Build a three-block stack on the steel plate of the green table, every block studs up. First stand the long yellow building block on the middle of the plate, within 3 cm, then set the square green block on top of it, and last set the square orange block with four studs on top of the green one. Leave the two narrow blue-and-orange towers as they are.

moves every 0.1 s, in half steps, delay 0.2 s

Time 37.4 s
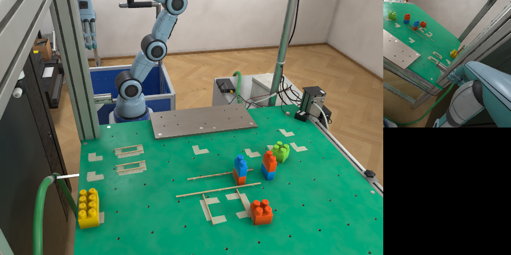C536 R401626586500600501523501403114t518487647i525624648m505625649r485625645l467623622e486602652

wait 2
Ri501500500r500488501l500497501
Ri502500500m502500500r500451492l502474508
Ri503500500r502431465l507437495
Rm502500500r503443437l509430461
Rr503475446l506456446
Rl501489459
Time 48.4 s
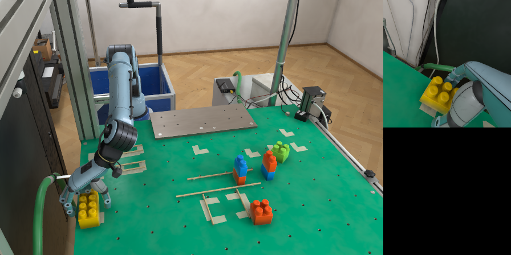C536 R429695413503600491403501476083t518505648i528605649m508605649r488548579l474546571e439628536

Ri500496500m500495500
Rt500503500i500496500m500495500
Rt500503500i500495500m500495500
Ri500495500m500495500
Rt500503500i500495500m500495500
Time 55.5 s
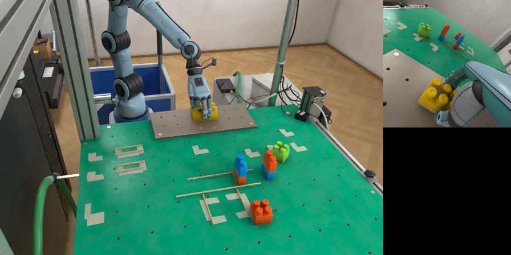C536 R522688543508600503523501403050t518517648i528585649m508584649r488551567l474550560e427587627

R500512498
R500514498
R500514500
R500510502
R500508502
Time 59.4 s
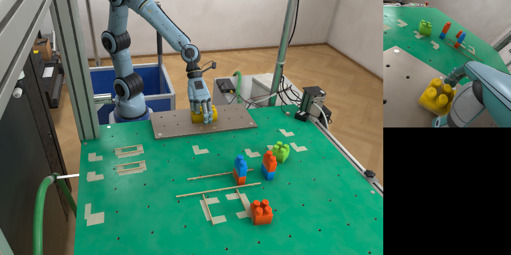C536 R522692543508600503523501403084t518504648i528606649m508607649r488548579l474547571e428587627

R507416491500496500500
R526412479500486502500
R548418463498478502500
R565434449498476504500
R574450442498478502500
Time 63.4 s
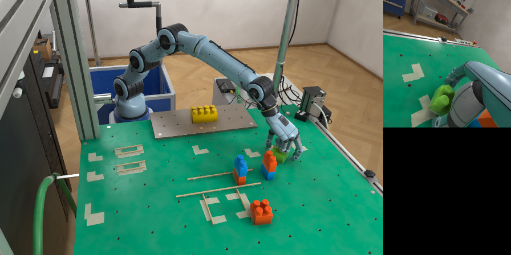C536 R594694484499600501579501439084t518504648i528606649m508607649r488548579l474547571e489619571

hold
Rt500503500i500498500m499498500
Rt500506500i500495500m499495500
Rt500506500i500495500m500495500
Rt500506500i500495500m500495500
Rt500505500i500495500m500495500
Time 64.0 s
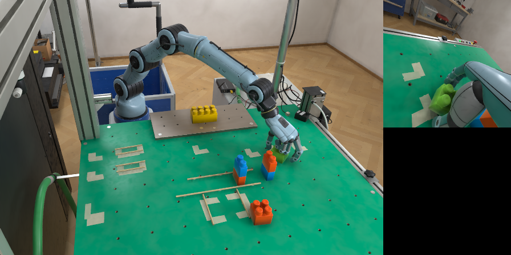C536 R594695484499600501579501438079t518507648i528604649m507604649r488548579l474547571e489619571

Rt500505500i500495500m500495500
Rt499505500i500495500m500495500
Ri500495500m500495500
Rt500504500i500495500m500495500
Rt500504500i500495500m500495500
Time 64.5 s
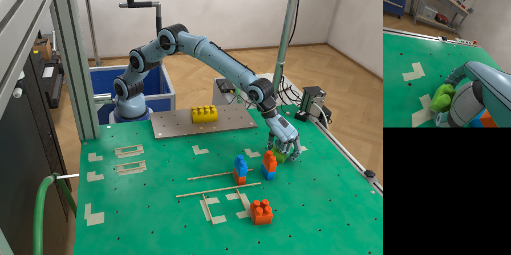C536 R594695484499600501579501438063t518515648i528596649m507596649r488548579l474547571e489619571

Rt500504500i500495500m500495500
Rt500504500i500495500m500495500
Rt500505500i500498500m500497499
Rt501519497i499492498m500492497r500500497l501500498
Rt503532493i498486497m500487496r500500496l501500497
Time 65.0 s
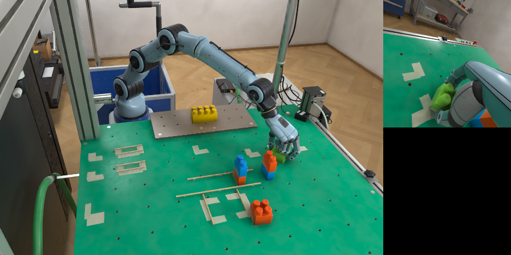C536 R594695484499600501579501438053t518519648i528589649m507589650r488548579l474547571e489619571

Rt503535491i498484496m500484495
Rt503536491i498482496m499483495r500500496l501500497
Rm499482495l501501497
Rr500500497l501501497
Rm500483495r500501497l500500497
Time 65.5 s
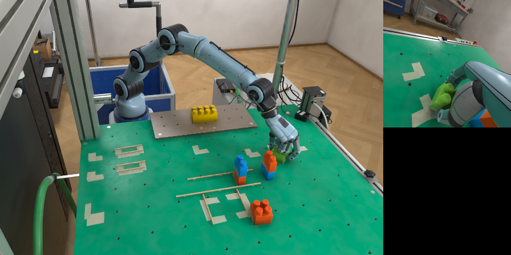C536 R594695484499600501579501438049t518521648i528588649m507589649r488548573l475547567e489619571

hold
Rr500501497l500500497
R500496500
R500486502r499501498l500501498
R498470502
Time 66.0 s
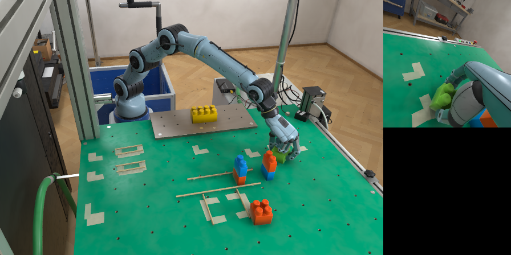C536 R594695484499600501579501438049t518521648i528588649m508588649r489549569l475547562e489619571

R494446505r499502499l500501499
R489428507500502500500
R480418516500506500500
R470418525500512500500
R459422534500516500500
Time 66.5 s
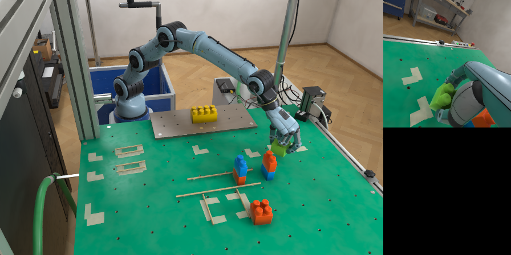C536 R593686485500600501578501438049t518521648i528588649m508588649r488550567l474549561e487617572

R450428541500518500500
R443438548500518500500
R437448553500516502500
R434460557500516502500
R428470560500518502500
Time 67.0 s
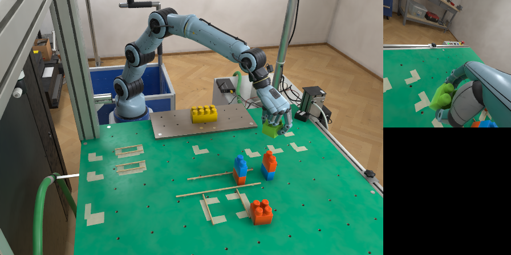C536 R583670494500600501570500429049t518521648i528588649m508588649r488551567l474549561e478606582

R426482560500520502500
R424490558500522502500
R424496560500522502500
R420494563500524502500
R420494563500524502500
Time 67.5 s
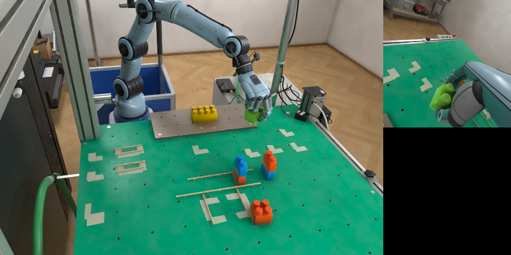C536 R567665507500600500559500419049t518521648i528588649m508588649r488551567l474549561e464596596

R422494561500524502500
R424494558500522502500
R424496558502522502500
R424498558502522502500
R424498560500524502500
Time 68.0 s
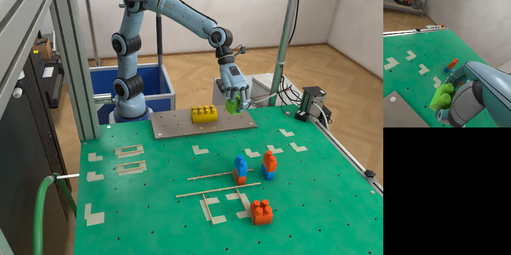C536 R550664520500600500543500410049t518521648i528588649m508588649r488551567l474549561e449589610

R426498562500522502500
R429502566500520502500
R431510568502516502500
R433522565502514502500
R441536554502512502500
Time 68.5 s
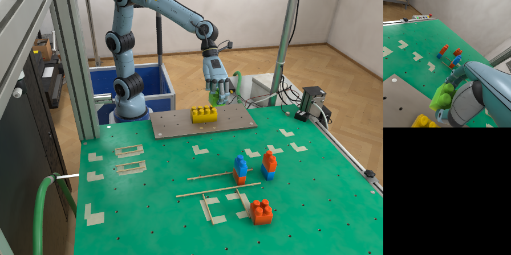C536 R533664534501600500528500404049t518521648i528588649m508588649r488551567l474549561e435586622

R452548541500510502500
R470552525
R485546512
R496532504
hold
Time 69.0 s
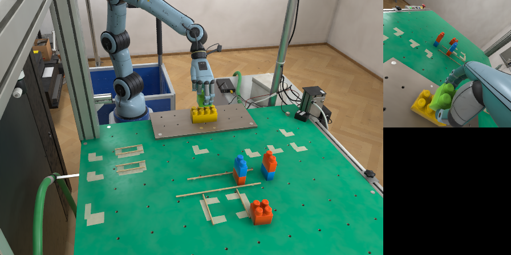C536 R523672543500600500521500402049t518521648i528588649m508588649r488551567l474549561e424586629

R500502500
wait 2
R500502500500502500500
R500506500
R502510500500504500500
R502510502
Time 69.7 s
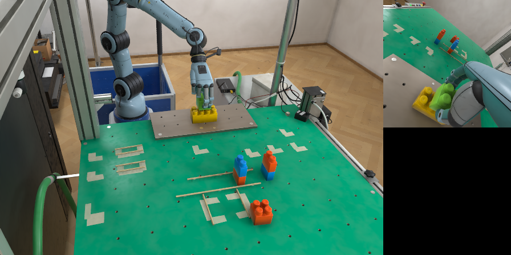C536 R522676544500600500520500402049t518521648i528588649m508588649r488551567l474549561e425587628

hold
hold
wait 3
R502502500
R502504500
R502506500
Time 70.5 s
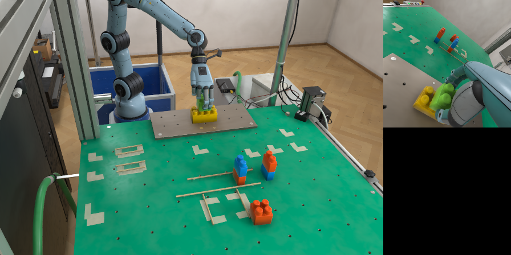C536 R523677544500600500518501402049t518521648i528588649m508588649r488551567l474549561e426587628

R500506500
R500508500
R500508500
R500508500
R500508500t503536490i499483497m499483495r500501499l500501500
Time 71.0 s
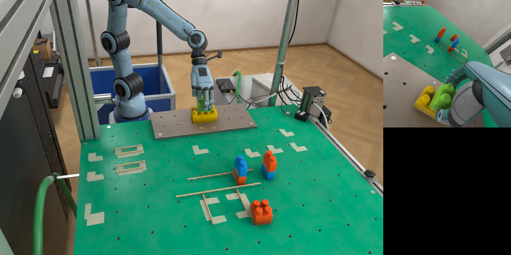C536 R523679544500600501518501402049t518521648i528588649m508588649r488551567l474549561e426587628

R500508500
R500508500
R500508500
R500508500
R500508500
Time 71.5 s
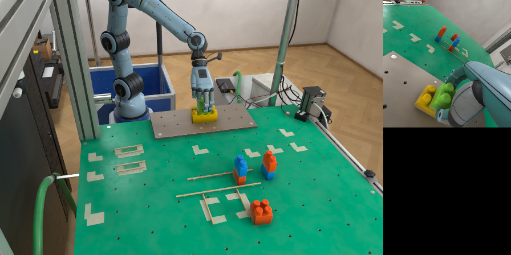C536 R523681544500600501518501402049t518522648i528589649m507589649r488551567l474550560e427587627

R500508500
R500508500
R500510500
R498512500e504494498
R500500500
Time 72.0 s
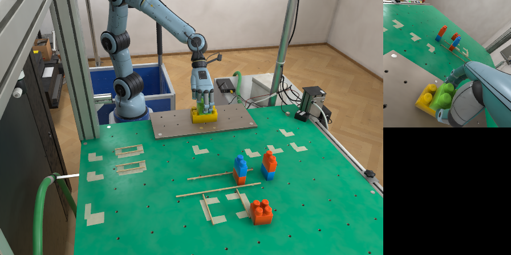C536 R523682544500600501518501402049t518522648i528589649m507589649r488551567l474550560e428587627

hold
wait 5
R500504500
R500508500
R500514500
R500516500
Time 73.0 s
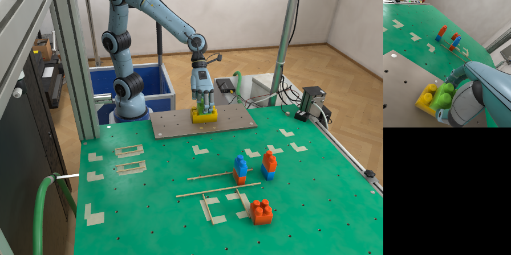C536 R523682544500600501518501402049t518522648i528589649m507589649r488551567l474550560e428586627

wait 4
R498516500500500500500
hold
hold
R500500500500500500500
hold
hold
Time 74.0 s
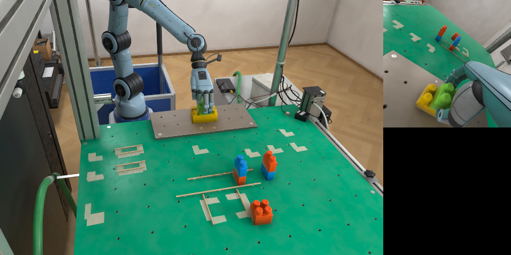C536 R523682544501600501518500402049t517522648i528589649m507589649r488551567l474550560e428586627

hold
hold
R500500500
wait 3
Rt502523495i499488498m499489497
Rt501506500i500497500m500497500
Rt500499500i500501500m500501500
hold
Ri500501500m500501500
Rt500500499i500501500
Rt500497500i500504500m500503500
Rt500493500i500507500m500508500r500498503l501498504
Rt500491500i500509499m500510499r500497505
Rt500491500i500509499m500510499r500498508l501498507
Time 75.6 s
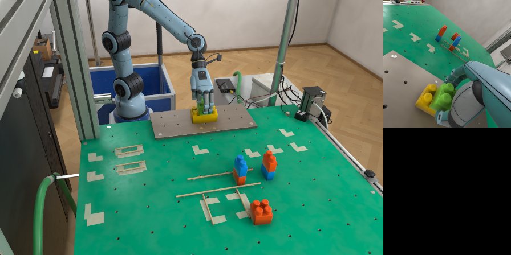C536 R523682544501600501518500402058t517518648i529593650m507593650r488551567l474550561e428586627

Rt501491500i500510500m500509500l500499504
Rm500507500r500501504l500500503
Rm500503500r500500502l500500502
Rm500501500r500500502
Rt500499500l501500502
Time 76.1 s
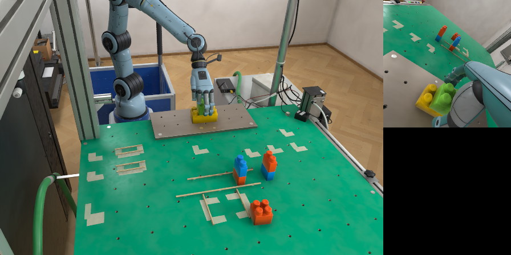C536 R523682544501600501518500402085t518505648i529607649m507608649r488549576l474547568e428586627

Rr500499502
Rl501500501
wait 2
R500490500
R500478500
R498452500
R498428496
R501412476
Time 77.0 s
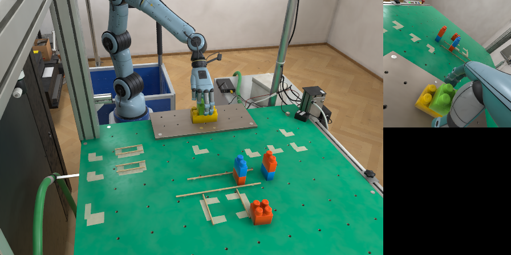C536 R523681544501600501518500402087t518503648i529608649m507608649r488548579l475547571e427586627

R509412453500502496500
R519426430498502496500
R525440417498502496500
R530456406498502496500
R532466400497502494500
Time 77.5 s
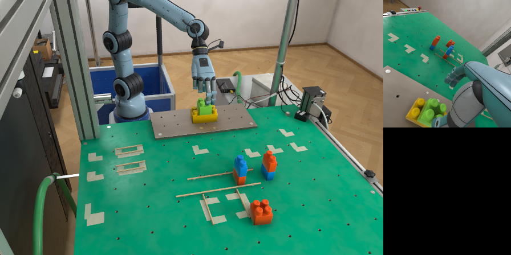C536 R524664537502600500518500402087t518503648i529608649m507608649r488548579l475547571e427585627

R529482396495504494500
R527492397495504492500
R527500397495502492500
R527500397495502492500
R529500394493502493500
